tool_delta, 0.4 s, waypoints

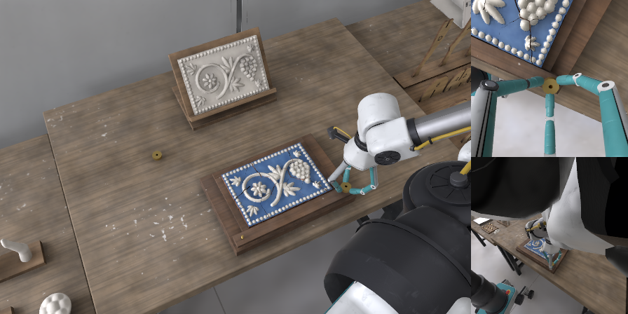R 291 930 514, 0 100 0, 93 0 37, 23, tips 0 -17 199, 16 10 200, -15 10 199. Base. Camera 997, 0 84 55, 100 0 0

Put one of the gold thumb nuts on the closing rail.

R500500500500500500508t500495500i504503500m495503500 B500500500
